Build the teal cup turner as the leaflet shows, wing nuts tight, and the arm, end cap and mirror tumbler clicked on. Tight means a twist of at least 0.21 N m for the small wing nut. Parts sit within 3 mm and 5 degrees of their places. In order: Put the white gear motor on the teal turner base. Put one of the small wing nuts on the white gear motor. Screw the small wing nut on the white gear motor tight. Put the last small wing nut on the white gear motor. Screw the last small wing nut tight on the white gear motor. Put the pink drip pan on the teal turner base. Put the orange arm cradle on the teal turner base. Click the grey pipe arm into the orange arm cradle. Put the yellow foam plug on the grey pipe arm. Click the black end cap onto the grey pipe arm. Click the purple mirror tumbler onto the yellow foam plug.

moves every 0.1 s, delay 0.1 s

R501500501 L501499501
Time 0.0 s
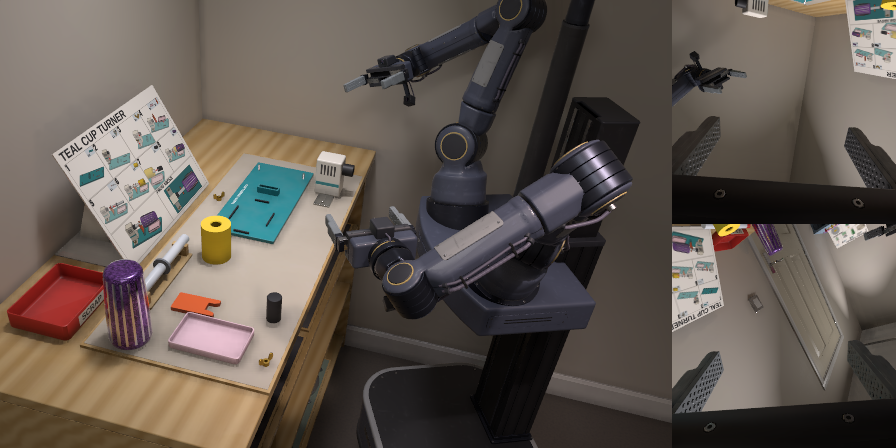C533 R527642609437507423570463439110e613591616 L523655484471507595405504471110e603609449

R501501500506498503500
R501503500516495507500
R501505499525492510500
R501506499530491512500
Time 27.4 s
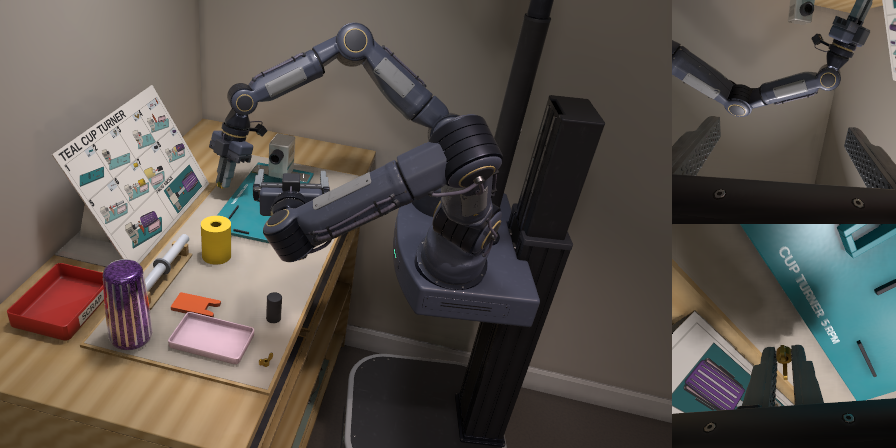C533 R442715604485597480585503448013e520627641 L490655516496507600400504495110e559609463

R514496523507456498500e498512514
R514496523506456498500e498512513
R514497525505456497500e498511511
R514496524504455497500e498509508
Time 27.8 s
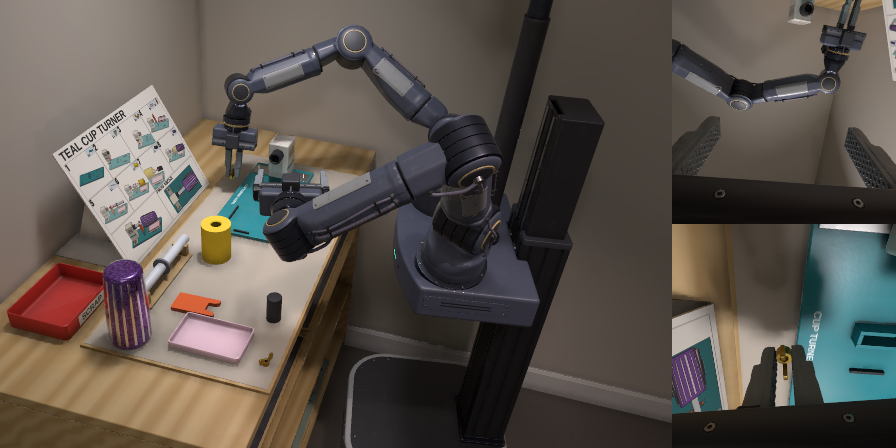C533 R448713614498599485600503508013e520631646 L490655516496507600400504495110e559609463

R513496524502455497500e498510508
R513496524501455496500e498510507
R514496524499456495500
R514497523498456494500
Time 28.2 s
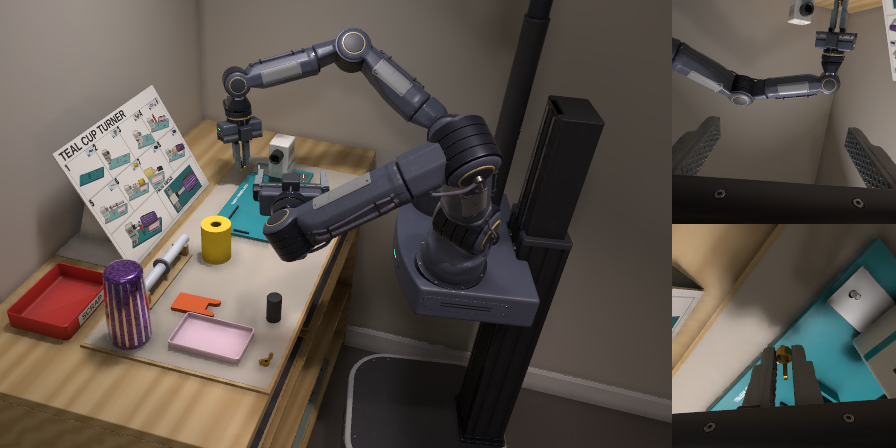C533 R452712622510599490580498560013e520634649 L490655517496507600400504495110e559609463

R514497523497456493500
R514496524496456493500
R513496524496458493500
R512499522497461493500e497509503
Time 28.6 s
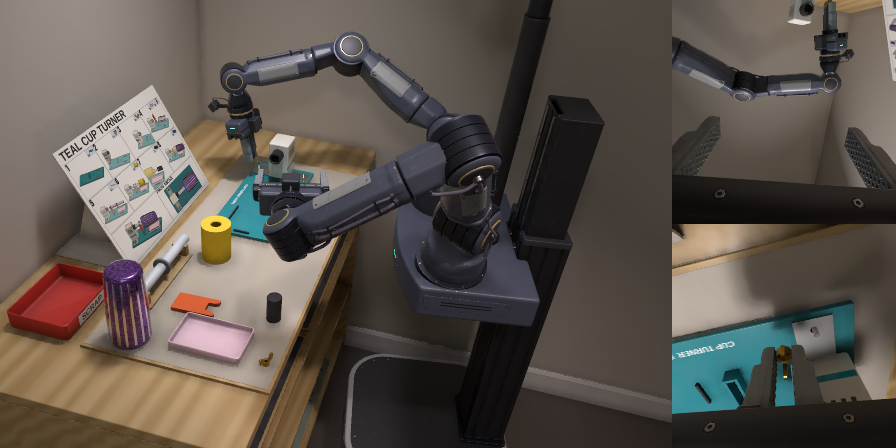C533 R459710633525597497522497598013e519637652 L490655517496507600400504495110e559609463

R508508515498473495500
R504516508499487498500
R502513503
R501505501500499500500
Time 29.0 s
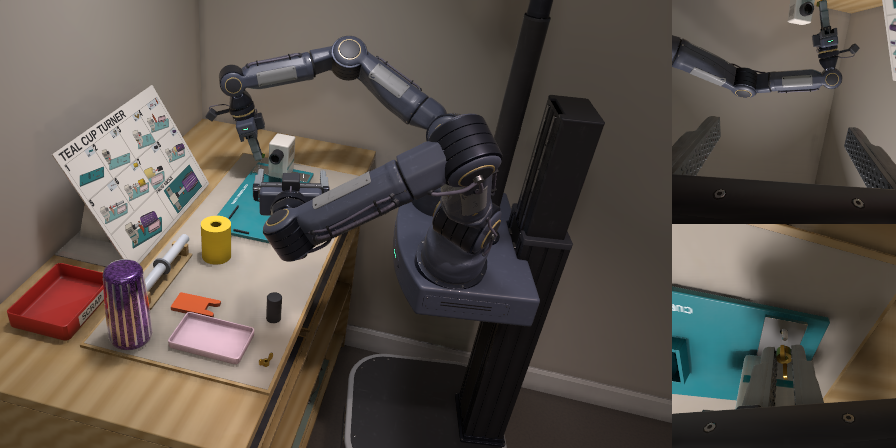C533 R461713638530595503489500599013e518640653 L490655517496507600400504495110e559609463

hold
R501499500
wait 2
R501500500
R501503500
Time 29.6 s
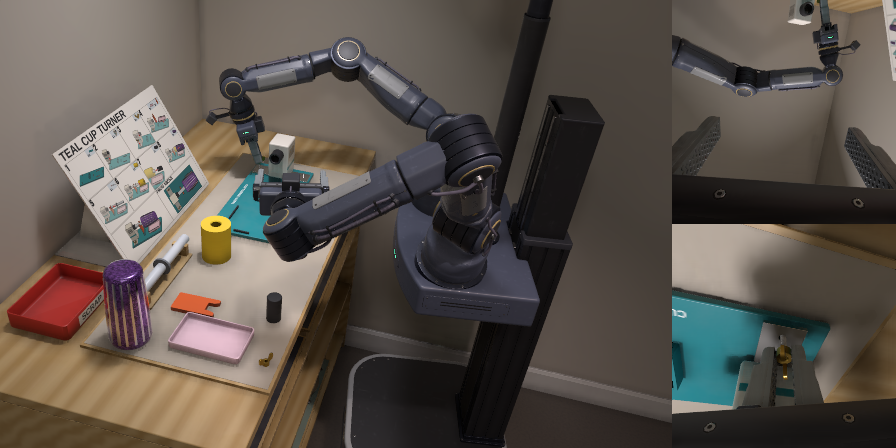C533 R461715639530595504489500599013e518641653 L490655517496507600400504495110e559609463

R502505500
R502505501499499501500
R501505501
R501505501
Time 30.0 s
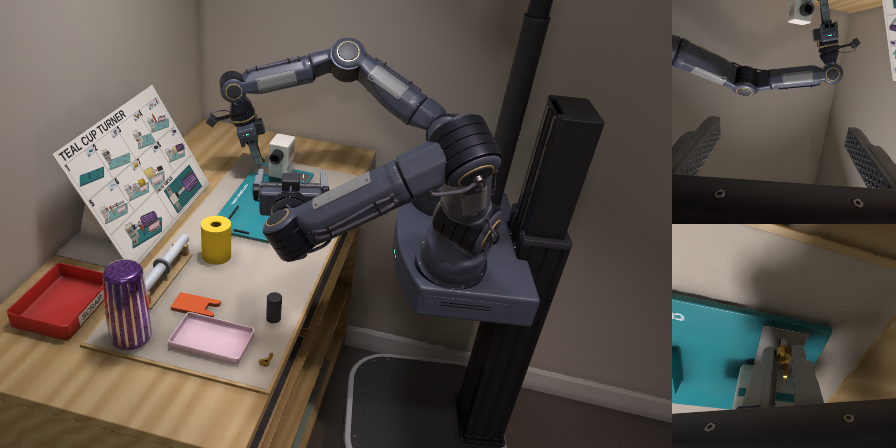C533 R461717639530595503488500599013e518641653 L490655517496507600400504495110e559609463

R502506500
R502506500
hold
R502503501
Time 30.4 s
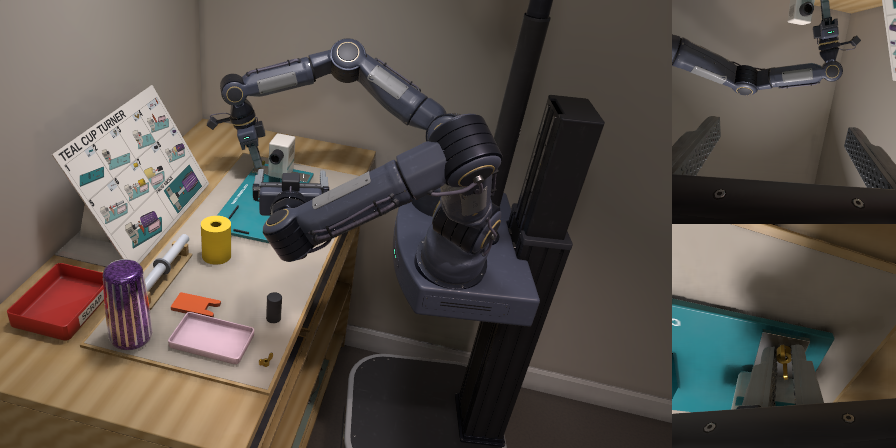C533 R461719639529596503488500599013e518642654 L490655516496507600400504495110e559609463

hold
hold
R501500500
hold
hold
hold
R501499500
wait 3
R501499500500500500533
hold
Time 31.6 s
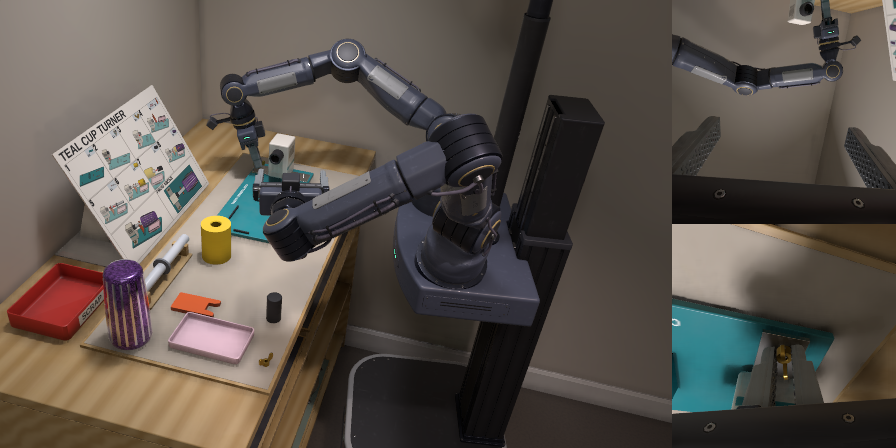C533 R461719639530595503488500599013e518642653 L490655517496507600400504495110e559609463

hold
hold
hold
hold
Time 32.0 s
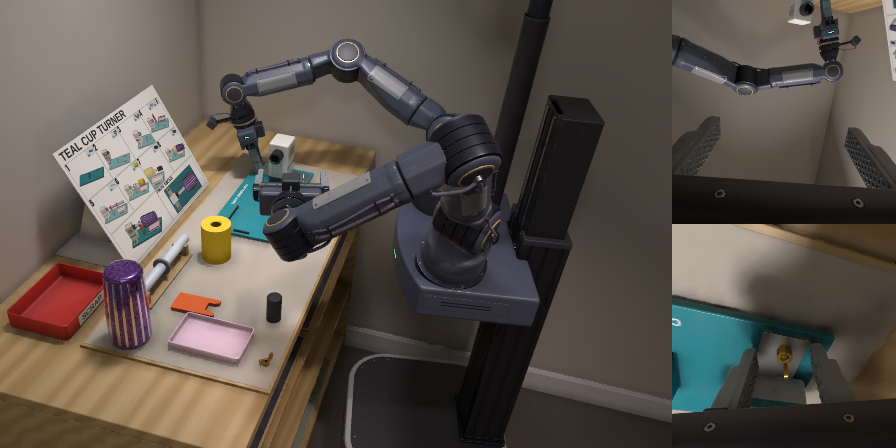C533 R461718639530595503488500599046e518642653 L490655517496507600400504495110e559609463

R501500502
R502499507
R500498511
R492498509
R485500506
